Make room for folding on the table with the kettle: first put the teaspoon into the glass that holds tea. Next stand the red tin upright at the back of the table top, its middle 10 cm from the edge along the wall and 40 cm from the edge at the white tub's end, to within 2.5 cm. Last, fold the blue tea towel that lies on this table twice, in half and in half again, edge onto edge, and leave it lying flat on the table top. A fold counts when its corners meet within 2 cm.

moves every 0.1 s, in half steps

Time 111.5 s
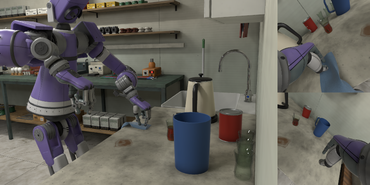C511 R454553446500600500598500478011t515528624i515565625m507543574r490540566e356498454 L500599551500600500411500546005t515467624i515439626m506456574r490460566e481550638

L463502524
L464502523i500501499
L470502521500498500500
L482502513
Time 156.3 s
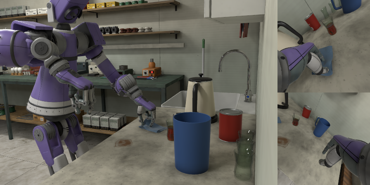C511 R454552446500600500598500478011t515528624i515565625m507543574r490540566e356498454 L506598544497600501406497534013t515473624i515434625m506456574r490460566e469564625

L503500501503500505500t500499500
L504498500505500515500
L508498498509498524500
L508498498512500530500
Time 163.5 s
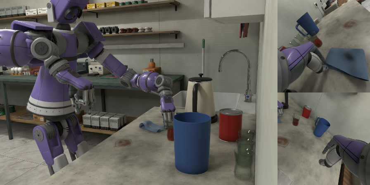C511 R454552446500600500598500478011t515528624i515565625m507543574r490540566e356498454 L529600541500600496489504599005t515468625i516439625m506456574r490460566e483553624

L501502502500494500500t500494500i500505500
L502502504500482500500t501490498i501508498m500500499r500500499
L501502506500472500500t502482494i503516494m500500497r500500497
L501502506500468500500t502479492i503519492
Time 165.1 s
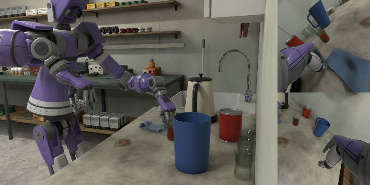C511 R454553446500600500598500478024t515519624i515574625m507543574r490540566e356498454 L530599542502600496457504590001t515464624i516441625m507456566r490459559e478557627

Rt500486500i500513500 L500488500t500531501i499473502m500500508r500501506
Ri500508500 L500480500i499480500r500501506
L502466504m500500505
L498448510
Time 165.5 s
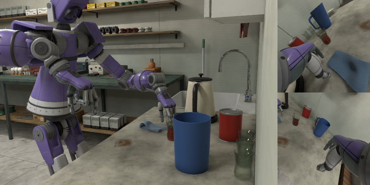C511 R454552446500600500598500478041t515508624i515585625m507543574r490540566e356498454 L530594543502600496457505590040t515491624i515415626m507457574r490460566e479556628

L493434519501502502500
L484426532503506501500
L474426543503508503500
L468426550503508503500
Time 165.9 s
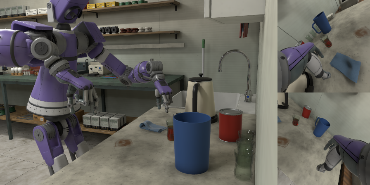C511 R454552446500600500598500478041t515508624i515585625m507543574r490540566e356498454 L526579550502600497461503592041t515491624i515415626m507457574r490460566e481551634

L465426554503508503500
L469436547503508503500
L477452535503506503500
L486470522503504503500
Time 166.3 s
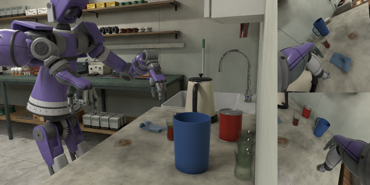C511 R454552446500600500598500478041t515508624i515585625m507543574r490540566e356498454 L520567559501600500465501594041t515491624i515415626m507457574r490460566e482546643

L493486510
hold
hold
hold
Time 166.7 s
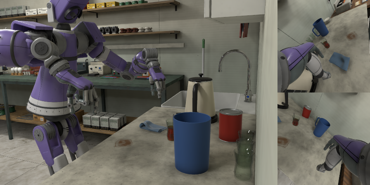C511 R454552446500600500598500478041t515508624i515585625m507543574r490540566e356498454 L519566560500600500465500594041t515491624i515415626m507457574r490460566e483545644

L500500500
hold
hold
L491512486
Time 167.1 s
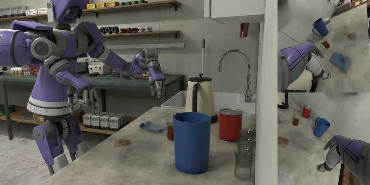C511 R454552446500600500598500478041t515508624i515585625m507543574r490540566e356498454 L519566559500600500465500594041t515491624i515415626m507457574r490460566e483545644

L482526471
L472540454
L465548443
L463554438
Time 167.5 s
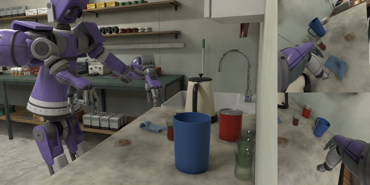C511 R454552446500600500598500478041t515508624i515585625m507543574r490540566e356498454 L513575549500600500465499594041t515491624i515415626m507457574r490460566e481550638

L462556436
L461556439
L463554444
L475548461
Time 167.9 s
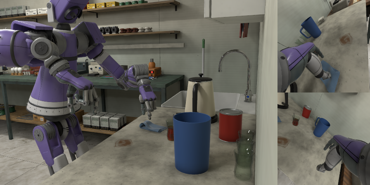C511 R454552446500600500598500478041t515508624i515585625m507543574r490540566e356498454 L505586537500600501465499594041t515491624i515415626m507457574r490460566e477557629

L487542477
L496532491
L499528498
L500526500
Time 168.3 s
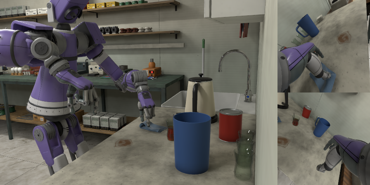C511 R454552446500600500598500478041t515508624i515585625m507543574r490540566e356498454 L505593535500600500465500594041t515491624i515415626m507457574r490460566e475559627

L498526501
L499526498
L500524500
L500514500
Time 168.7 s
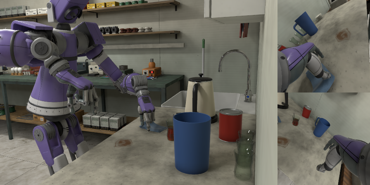C511 R454552446500600500598500478041t515508624i515585625m507543574r490540566e356498454 L504598535500600500465500594040t515491624i515415626m507457574r490460566e473561627

hold
hold
Lt500501500
hold
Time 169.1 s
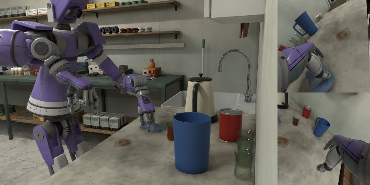C511 R454552446500600500598500478041t515508624i515585625m507543574r490540566e356498454 L504598535500600500465500594041t515492624i515415626m507457574r490460566e473561627

L500492500
L500484500
L500478500498498501500
L500478500
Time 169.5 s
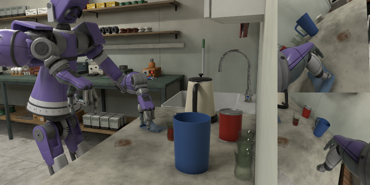C511 R454552446500600500598500478041t515508624i515585625m507543574r490540566e356498454 L504595535499600500465500594041t515492624i515415626m507457574r490460566e474560627

L500478500t500499500
L501478502
L503472505
L507464510
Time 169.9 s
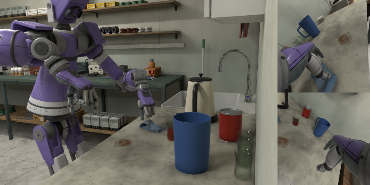C511 R454552446500600500598500478041t515508624i515585625m507543574r490540566e356498454 L505589536500600500465500594041t515492624i515415626m507457574r490460566e475559628

L515452528
L524444548
L530440561
L531438563500500500500
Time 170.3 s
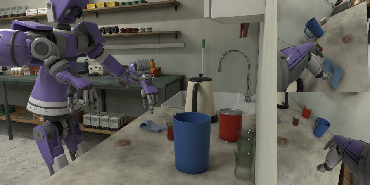C511 R454552446500600500598500478041t515508624i515585625m507543574r490540566e356498454 L509579544500600499464501593041t515492624i515415626m507457574r490460566e479554634

L533438562
L530442559
L524454546
L517468532
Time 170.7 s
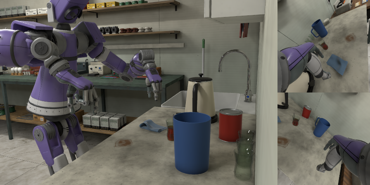C511 R454552447500600500598500478041t515508624i515585625m507543574r490540566e356498454 L515567557500600499465501593041t515492624i515415626m507457574r490460566e482547643

L509486515
hold
L500500500
hold
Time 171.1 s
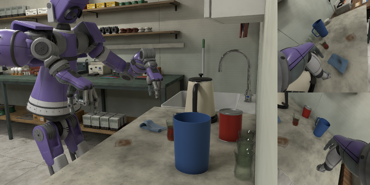C511 R454552446500600500598500478041t515508624i515585625m507543574r490540566e356498454 L516565558500600499464500593041t515492624i515415626m507457574r490460566e482546644

hold
hold
hold
hold
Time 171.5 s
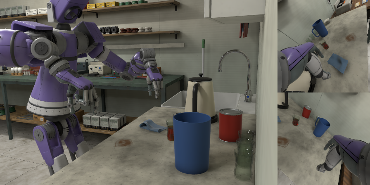C511 R454552446500600500598500478041t515508624i515585625m507543574r490540566e356498454 L516565558500600499464500593041t515492624i515415626m507457574r490460566e482545644

hold
hold
hold
hold
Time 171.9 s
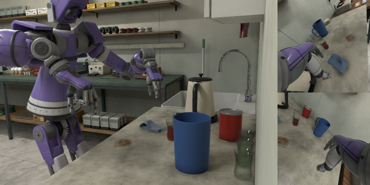C511 R454552446500600500598500478041t515508624i515585625m507543574r490540566e356498454 L516565558500600499464500593041t515492624i515415626m507457574r490460566e482546644

hold
hold
hold
hold
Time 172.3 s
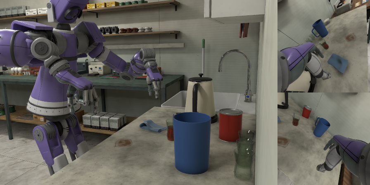C511 R454552446500600500598500478041t515508624i515585625m507543574r490540566e356498454 L516565558500600499464500593041t515492624i515415626m507457574r490460566e482546644

done
